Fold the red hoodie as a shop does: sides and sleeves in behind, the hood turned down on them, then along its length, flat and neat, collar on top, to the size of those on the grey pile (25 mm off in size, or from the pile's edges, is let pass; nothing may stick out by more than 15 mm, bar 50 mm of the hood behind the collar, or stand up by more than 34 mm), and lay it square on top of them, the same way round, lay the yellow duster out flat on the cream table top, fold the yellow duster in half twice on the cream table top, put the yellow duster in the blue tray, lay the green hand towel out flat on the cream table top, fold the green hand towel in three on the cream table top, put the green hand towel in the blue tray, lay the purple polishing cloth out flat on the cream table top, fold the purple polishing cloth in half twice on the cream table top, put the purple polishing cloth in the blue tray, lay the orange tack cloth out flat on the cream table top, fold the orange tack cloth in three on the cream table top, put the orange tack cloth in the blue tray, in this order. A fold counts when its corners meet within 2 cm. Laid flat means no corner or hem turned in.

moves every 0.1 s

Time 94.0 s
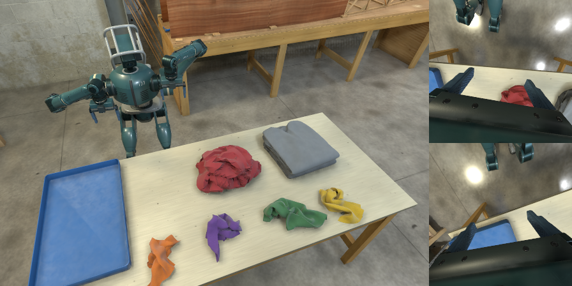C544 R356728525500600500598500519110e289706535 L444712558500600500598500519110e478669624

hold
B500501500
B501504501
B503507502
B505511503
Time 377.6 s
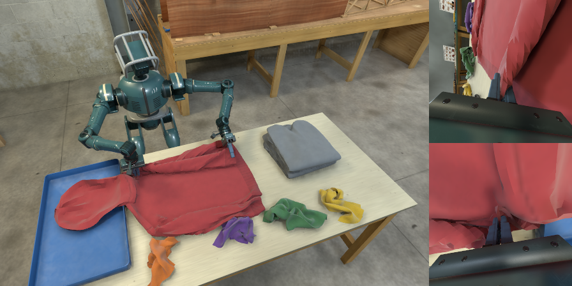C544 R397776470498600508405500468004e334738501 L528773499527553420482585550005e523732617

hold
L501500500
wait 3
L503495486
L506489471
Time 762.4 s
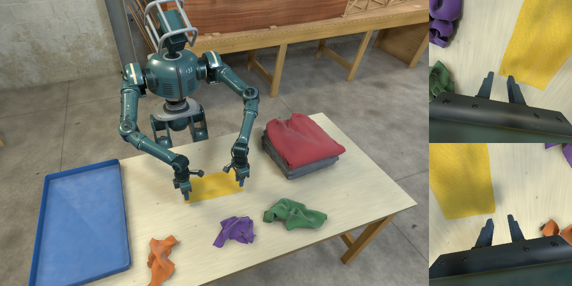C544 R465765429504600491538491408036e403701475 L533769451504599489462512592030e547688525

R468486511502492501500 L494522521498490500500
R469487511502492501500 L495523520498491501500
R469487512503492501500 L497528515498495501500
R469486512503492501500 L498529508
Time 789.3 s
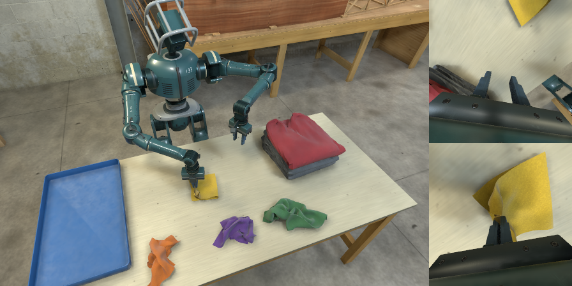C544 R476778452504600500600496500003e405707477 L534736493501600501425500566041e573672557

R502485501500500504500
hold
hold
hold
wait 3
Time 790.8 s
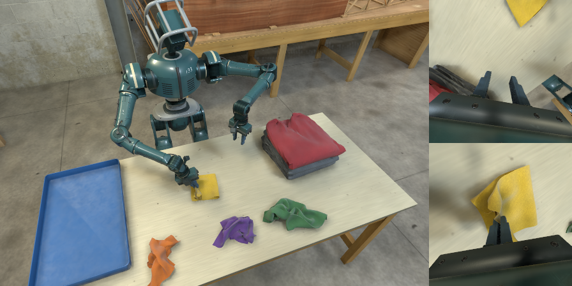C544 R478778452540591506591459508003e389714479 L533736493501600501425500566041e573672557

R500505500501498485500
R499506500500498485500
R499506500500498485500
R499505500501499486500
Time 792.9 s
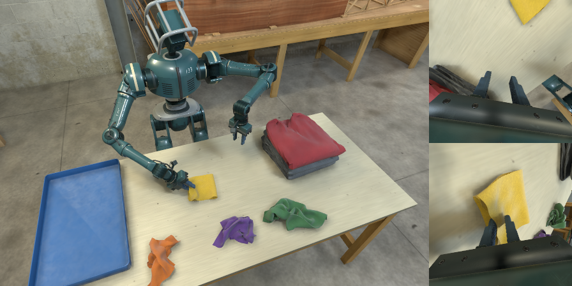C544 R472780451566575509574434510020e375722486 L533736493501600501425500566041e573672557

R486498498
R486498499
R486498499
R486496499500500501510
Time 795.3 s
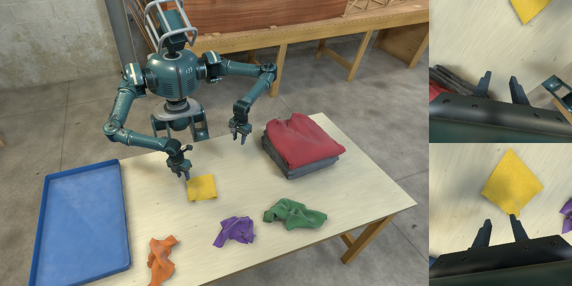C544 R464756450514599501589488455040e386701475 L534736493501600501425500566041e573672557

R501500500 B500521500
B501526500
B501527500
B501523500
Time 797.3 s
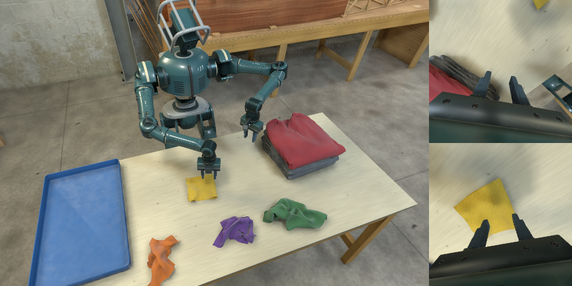C544 R496765457498600501600502499050e425701481 L548736498501600501425500566041e587672562

R522511501498484505500
R520511502498485505500
R513507502499491503500
hold
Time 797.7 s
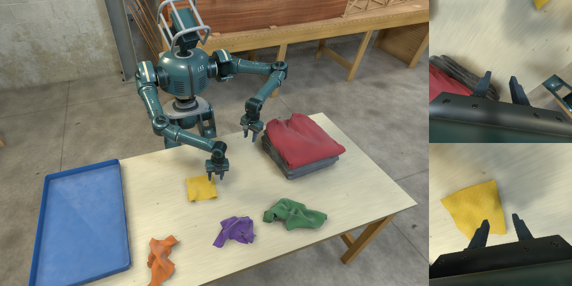C544 R503769457491600499598509517050e438701485 L548736498501600501425500566041e587672562

hold
hold
R500509500
R500518500
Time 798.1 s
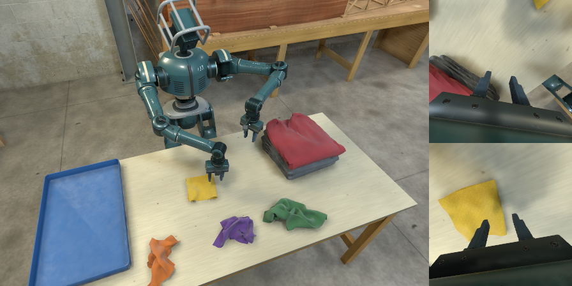C544 R503772457492600499598508516050e438702485 L548736498501600501425500566041e587672562

R499522501
R500522501500500499500
R500522500
R500520499
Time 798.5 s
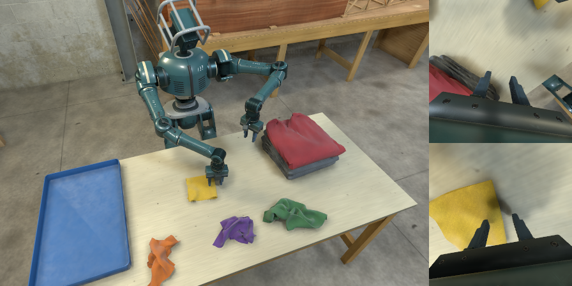C544 R502780457492600499598508516050e440706488 L548736498501600501425500566041e587672562

R500512500
hold
hold
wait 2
R500501500
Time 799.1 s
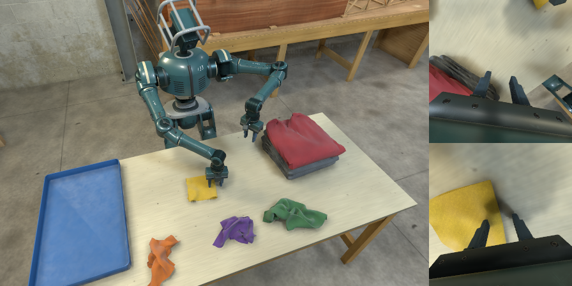C544 R502783458493600499598507516050e441708489 L548736498501600501425500566041e587672562

R500502500
R500503500
R500503500
R500503500
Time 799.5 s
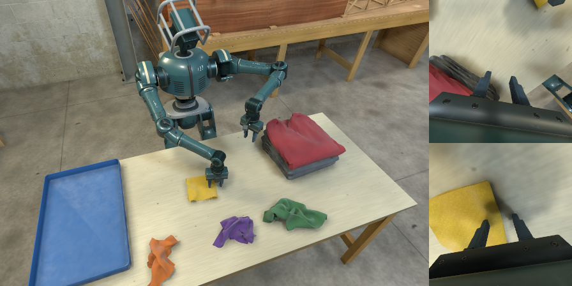C544 R502784457493600499598507516050e441708489 L548736498501600501425500566041e587672562

R500503500
R499504500
hold
R499503500
hold
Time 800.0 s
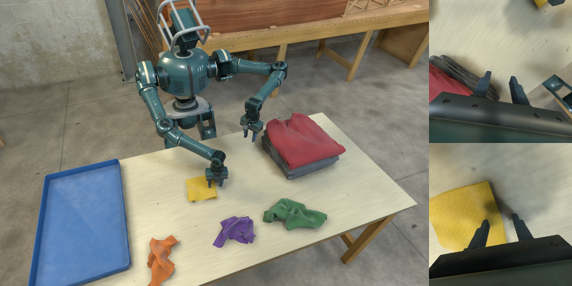C544 R502784457493600499598507517050e441708489 L548736498501600501425500566041e587672562

hold
R499503500500500501495
R498503500
R496503500500500501492
R494503499500500502500
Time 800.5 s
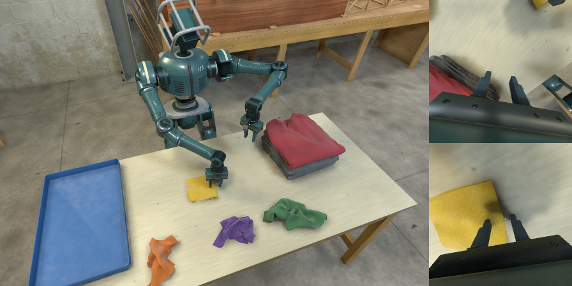C544 R502784457493600499598507517041e441708489 L548736498501600501425500566041e587672562

R495503499500500502494
R495503499
R495503499500500501495
R494503499
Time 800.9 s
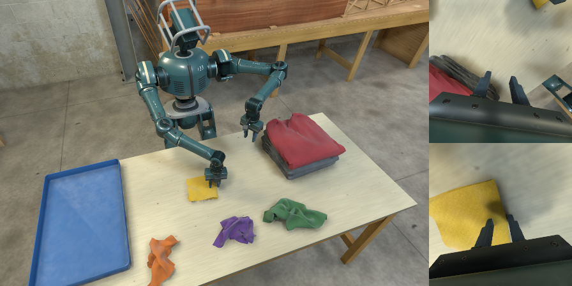C544 R501784457491600499598509517032e441708489 L548736498501600501425500566041e587672562

R495503499500500501494
R494503499
R495502500500500502492
R495503499
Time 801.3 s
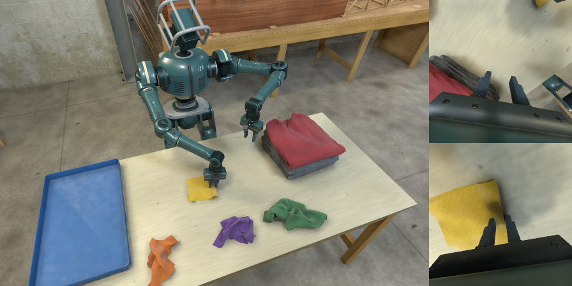C544 R499784457490599499598510517019e439708488 L548736498501600501425500566041e587672562

R496503500500500501495
R495503500
R496502500500500501495
R495502499
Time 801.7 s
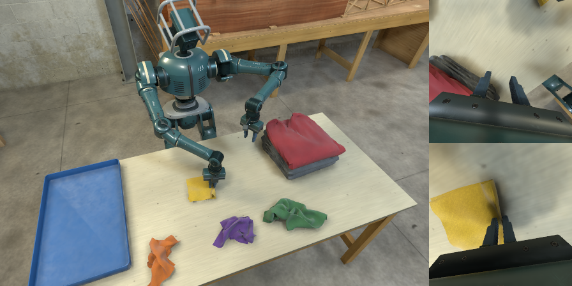C544 R498784457489599498598511517011e439708488 L548736498501600501425500566041e587672562

R495503499500500501495
R495503499
R496502500500500501500
R497502500
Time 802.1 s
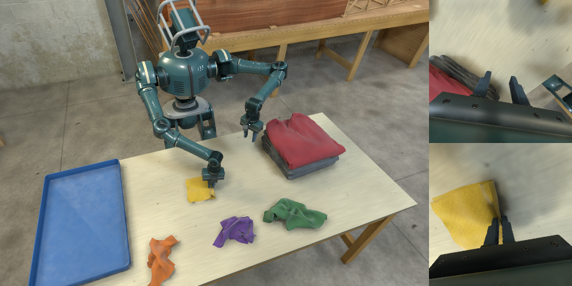C544 R497784456489599498598512517008e438708487 L548736498501600501425500566041e587672562

R498503500500501501500
hold
hold
hold
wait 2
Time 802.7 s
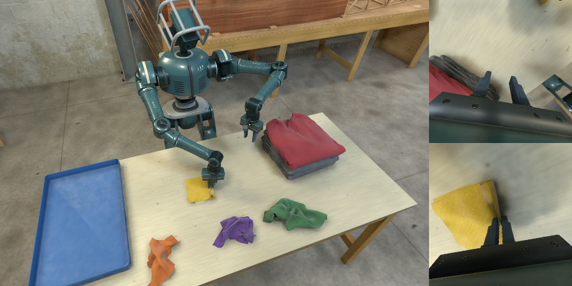C544 R496784456487599498598513517008e438708487 L548736498501600501425500566041e587672562

R498494499
R497486499501500499500
R496482499501500498500
R497482500
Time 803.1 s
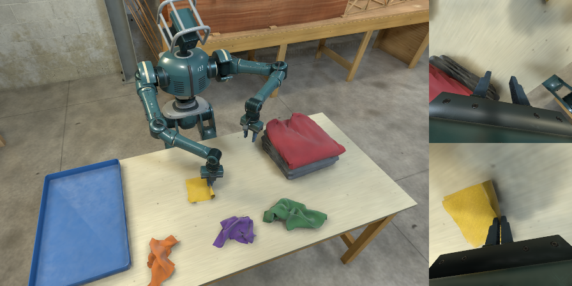C544 R495778456489599498598511517004e434706485 L548736498501600501425500566041e587672562

R497481500501500498500
R497482500
R498490499
R500497500
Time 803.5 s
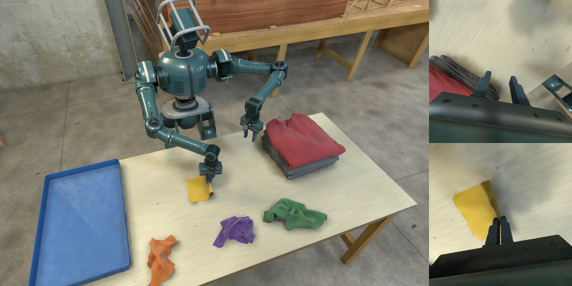C544 R494773456491600499598509517004e431703483 L548736498501600501425500566041e587672562

hold
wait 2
R492485498
R485470497
R482464497499501499500
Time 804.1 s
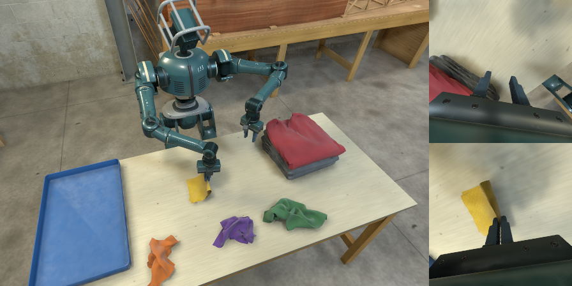C544 R491766455491600499598509517004e426699481 L548736498500600501425500566041e587672562

R482465497500502499500
R482468498500504500500
R480470499500505501500
R478471500501506500500
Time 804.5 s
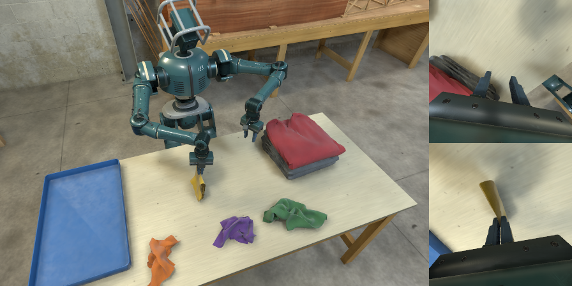C544 R484753454491600498599509512004e416692478 L548736498500600501425500566041e587672562

R478471499501506500500
R478471500500506501500
R477473501500506500500
R471481502501509500500
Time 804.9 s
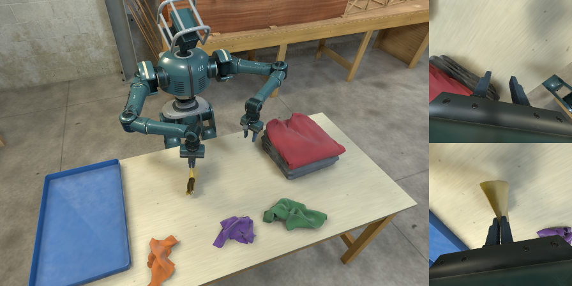C544 R474740454491600499600509503004e405687477 L548736498500600501425500566041e587672562

R464490503501511501500
R462494503500512501500
R463494503500512501500
R463494503501512501500
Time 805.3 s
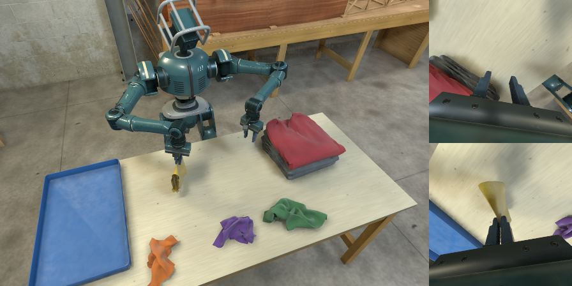C544 R456735455491600501598509484004e390685479 L548736498500600501425500566041e587672562

R463495502501512500500
R462496502500512500500
R462496503500512501500
R461495503501512501500
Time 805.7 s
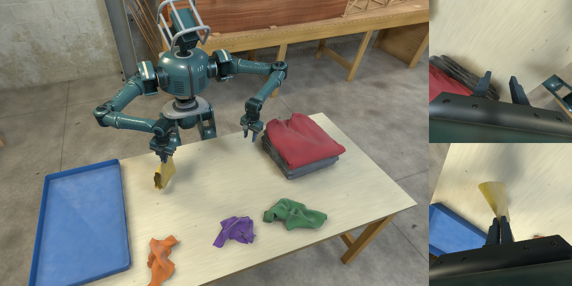C544 R439732456491600503594510466004e375685484 L548736498500600501425500566041e587672562

R461495503501512501500
R460497504500512501500
R458500506500511501500
R458501507501511501500
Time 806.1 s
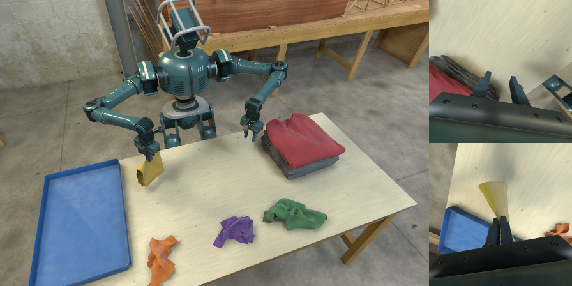C544 R421731458491599505586511450004e361684492 L548736498500600501425500566041e587672562

R460501506501511501500
R460501506501511501500
R459501506501511501500
R459500506501512500500
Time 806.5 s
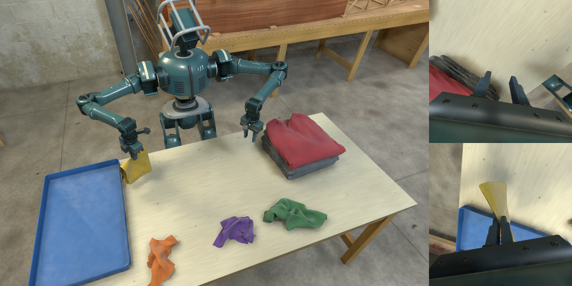C544 R403732460491599508576512436004e350683503 L548736498500600501425500566041e587672562

R459499506500512500500
R459499506500511501500
R459500507501511501500
R459501506501511501500
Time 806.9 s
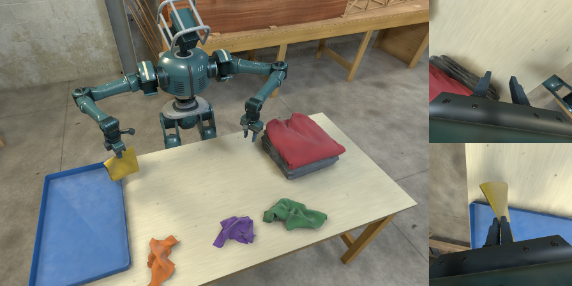C544 R385732463492599510563513424004e341682516 L548736498500600501425500566041e587672562

R459501506501511501500
R461502508501511501500
R462505511501511501500
R463507511501511501500
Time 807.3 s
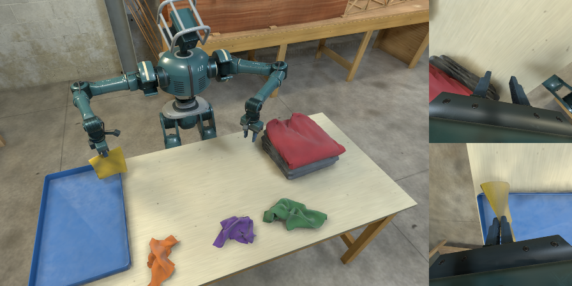C544 R369732466493599513551514415004e336680526 L548736498500600501425500566041e587672562

R463506510501512501500
R464505510502511501500
R467506509502510501500
R477512507501506501500
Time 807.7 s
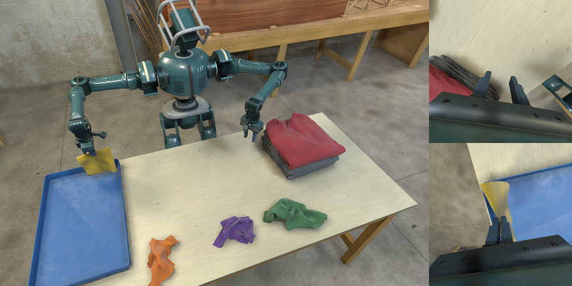C544 R351736471495598517534517407004e334678534 L548736498501600501425500566041e587672562

R488519504
R492521503e499503503
R493519503
R495512502
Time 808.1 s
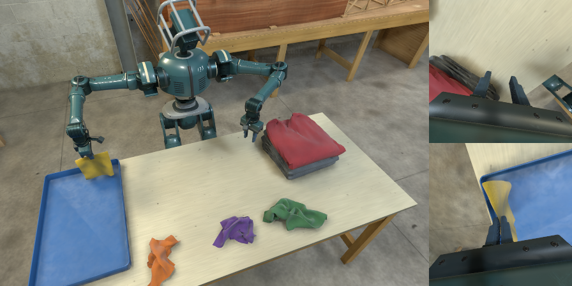C544 R347743472494598517532518407004e333678535 L548736498501600501425500566041e587673562

hold
hold
hold
hold
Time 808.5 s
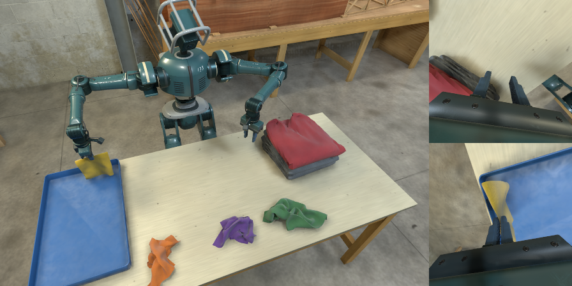C544 R346745472494598517532518407004e333678536 L548736498501600501425500566041e587673562

hold
hold
hold
R500500500500501500500
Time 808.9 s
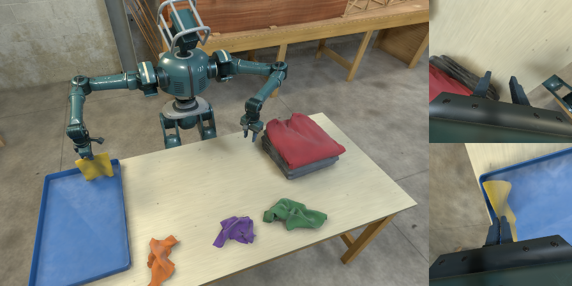C544 R346745472494598517532518407004e333678536 L548736498501600501425500566041e587673562

hold
hold
hold
hold
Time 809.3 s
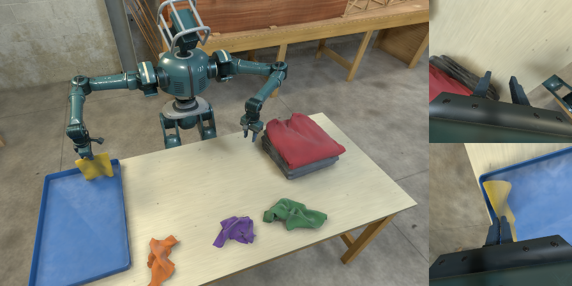C544 R346745472495598517532518407004e333678536 L548736498501600501425500566041e587673562

hold
hold
hold
hold
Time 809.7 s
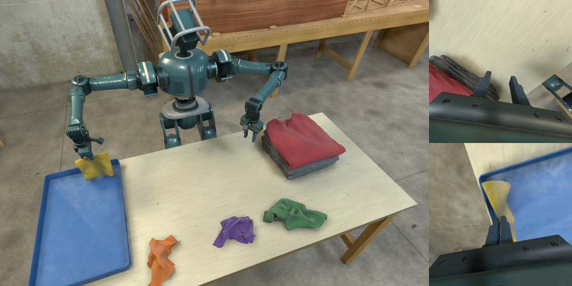C544 R346745472495598517532518407004e333678536 L548736498501600501425500566041e587673562

hold
hold
hold
hold
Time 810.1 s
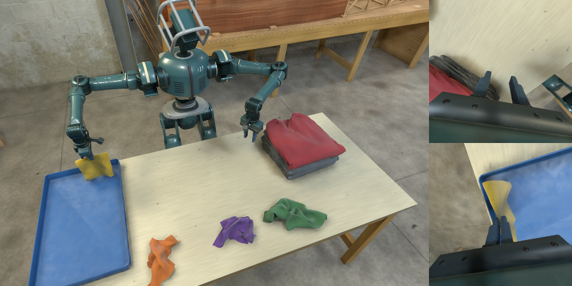C544 R346745472495598517532518407004e333678536 L548736498501600501425500566041e587673562

hold
hold
hold
hold
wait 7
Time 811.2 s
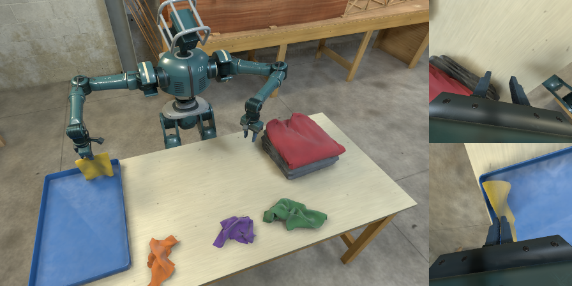C544 R346745472495598517532518407004e333678536 L548736498501600501425500566041e587673562

R502508496
R503515492501500500500
R503517490502500501500
R503517490503501501500
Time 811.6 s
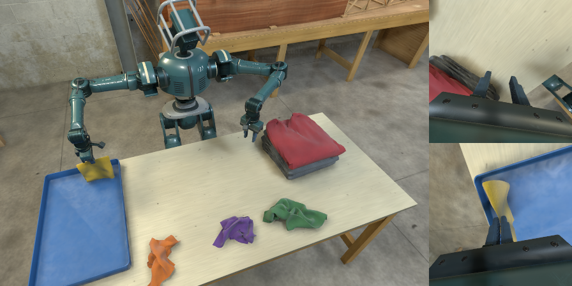C544 R347749470494598518532519407004e335680531 L548736498501600501425500566041e587673562

R504518489503501501500
R505518486503500501500
R505518486504500502500
R504518487504500502500e512507475
